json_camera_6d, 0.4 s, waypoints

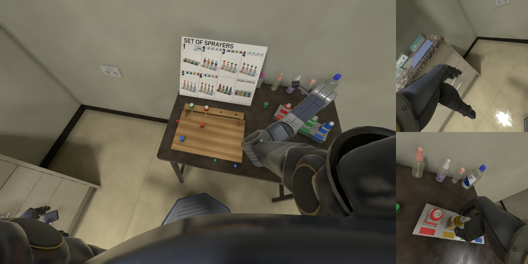R 511 -101 786, 0 48 88, 77 -56 31, 32, tips 15 24 124, 24 71 125, 6 71 125, -10 40 63, -21 38 57. L -452 285 504, 0 47 88, 79 54 -29, 96, tips 15 12 123, 21 -106 124, 4 -106 125, -13 -107 122, -28 -104 102. Base. Camera 743, 0 -47 -88
{"right": {"position": [0.511, -0.101, 0.786], "rotation": [-0.642, -0.675, 0.363, 0.767, -0.563, 0.309], "gripper": 0.032, "thumb": [0.015, 0.024, 0.124], "index": [0.024, 0.071, 0.125], "middle": [0.006, 0.071, 0.125], "ring": [-0.010, 0.040, 0.063], "little": [-0.021, 0.038, 0.057]}, "left": {"position": [-0.452, 0.285, 0.504], "rotation": [0.609, -0.699, 0.374, 0.793, 0.536, -0.290], "gripper": 0.096, "thumb": [0.015, 0.012, 0.123], "index": [0.021, -0.106, 0.124], "middle": [0.004, -0.106, 0.125], "ring": [-0.013, -0.107, 0.122], "little": [-0.028, -0.104, 0.102]}, "base": [0.000, 0.000, 0.000]}

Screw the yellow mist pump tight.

{"right": {"position": [0.511, -0.102, 0.786], "rotation": [-0.995, -0.086, 0.041, 0.095, -0.875, 0.475], "gripper": 0.032, "thumb": [0.015, 0.024, 0.124], "index": [0.024, 0.071, 0.125], "middle": [0.006, 0.071, 0.126], "ring": [-0.010, 0.040, 0.066], "little": [-0.021, 0.039, 0.059]}, "left": {"position": [-0.452, 0.285, 0.504], "rotation": [0.609, -0.699, 0.374, 0.793, 0.536, -0.289], "gripper": 0.096, "thumb": [0.015, 0.012, 0.123], "index": [0.021, -0.106, 0.124], "middle": [0.004, -0.106, 0.125], "ring": [-0.013, -0.107, 0.122], "little": [-0.028, -0.104, 0.102]}, "base": [0.000, 0.000, 0.000]}
